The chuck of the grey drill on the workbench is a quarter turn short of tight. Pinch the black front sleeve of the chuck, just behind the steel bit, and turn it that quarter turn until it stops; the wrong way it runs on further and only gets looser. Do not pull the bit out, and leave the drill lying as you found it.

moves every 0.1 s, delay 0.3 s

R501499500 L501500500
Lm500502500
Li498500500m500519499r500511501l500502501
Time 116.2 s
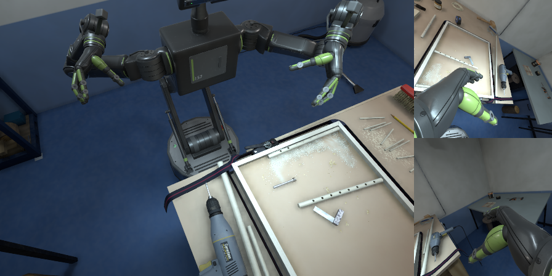C558 R422633374554551433436473428096t515488623i521606624m504606625r487607622l472604602e366673444 L568627373417544467450466580096t515512623i521394624m504394625r487393622l472396602e616662445

Li496500500m500544485r500542494l502524507
Li495500500m502556462r502564467l506554496
Lm502543456r503552448l507562468
Li498500500m502519468r502524454l504539454
Lr501504475l502513462
Lm500501494l500499483
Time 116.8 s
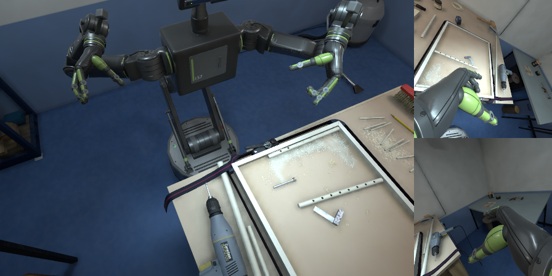C558 R422633374554551433436473428096t515488623i521606624m504606625r487607622l472604602e366673444 L568627373417544467450466580073t515512623i516395624m505452592r489456592l477449599e616662445

Lm500500495r500500498
Rm500498500 Lr500500498l501500498
Ri498500500m500481499r500489501l500498501
Ri496500500m500456485r500458494l502476507
Ri495500500m502444462r502436467l506446496
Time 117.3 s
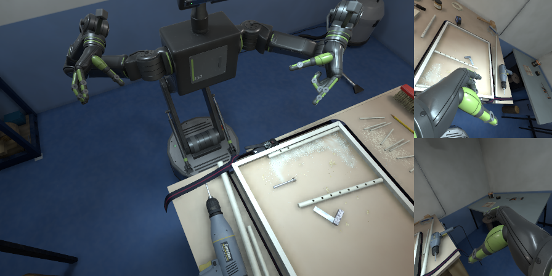C558 R422633374554551433436473428096t515488623i521606624m504606625r487607622l472604602e366673444 L568627373417544467450466580072t515512623i516395624m506456575r490460567l478461561e616662445

Rm502457456r503448447l507438468
Ri498500500m502481468r502477454l504461454
Rr501496475l502488462
Rm500499494r500500493l500501483
Rt500501500i499499500m500500495r500499497l501500495 Lt500499500i500501500
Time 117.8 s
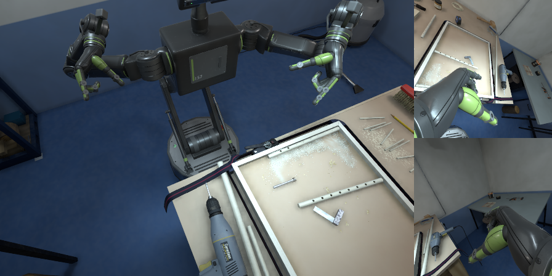C558 R422633374554551433436473428072t515488623i516604624m506544582r490540574l478538578e366673444 L568627373417544467450466580072t515512623i516395624m506456574r490460566l479461560e616662445

R501498498501498502500t500511501i499489501r500500498l500500498 L499499496502498503500t500488501i499511501
R503496495502494504500t500512501 L496500490504495508500
R505493490502489508500t500515501i500485501l500500499 L492501482507491513500t500485501i500515501
R507491486503484511500t500513500i500487500 L490502474510487518500t500487500i500514500
R509490483503481512500t500503500i501497500 L487503470512485522500t500493501i500507501
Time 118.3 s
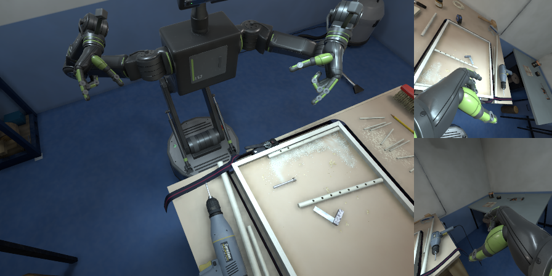C558 R422632373555554436439473425059t515496624i515596625m506544574r490540566l478539560e365672442 L567627371416541465450461577058t515503624i515404625m506456574r490460566l479461560e615662444

R510490481503480512500t500515500i501486500m500500498r500501498l501500499 L486504469512484524500t501478499i501521499m500500497r500499498l500500498
R510491481502479512500t500505500i500497500m501500500r500501500l501500500 L486505469513483524500t500493500i500507500m500500499r500500499l500500499
R511492480501479512500t501517499i501484499m500500499r500500499l500500499 L485506471514482523500t501479497i502521497m500500498r500499498l500499498
R512493479499479512500t500498500i500503500m500500501r500500501l500500501 L484507472514482523500t499507500i499492500m500500502r500500501l500500501
R512494478498479511500 L484509472513482523500
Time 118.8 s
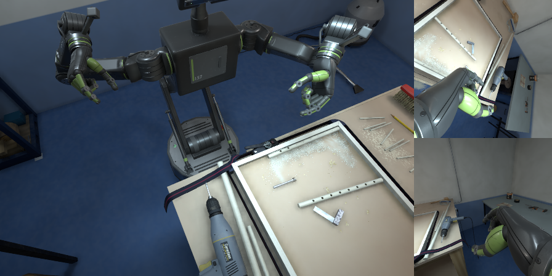C558 R427628365560570460476468408034t515513625i516580626m506544573r490541565l479539559e365666427 L560628355416516447454427551026t516482624i516426625m506456573r490460565l479461559e610663434

R513495477498478509500i499507500r500500501 L484511473513482523500i499487501
R514497476497478509500 L483512475514482523500
R516499475496478508500 L482512477514481523500
R517500473495477507500 L481513478513481522500
R518502472494477506500 L480514480513481522500
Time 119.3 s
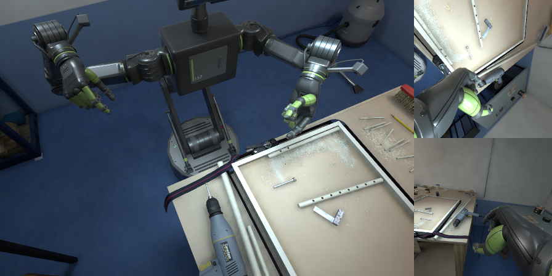C558 R433627353556581483521466409037t515511625i515582625m506544574r490540566l479539560e369661408 L551633338435500424480403517036t515488625i515418625m506456574r490460566l479461560e601663424

R519504471493478505500 L479516481513480522500
R521507470493478504500 L478517483513480522500
R524510469492477503500 L477517484513480522500
R527513467491477501500 L476518486513480522500
R529516466490478500500e525502471 L475518488512480522500
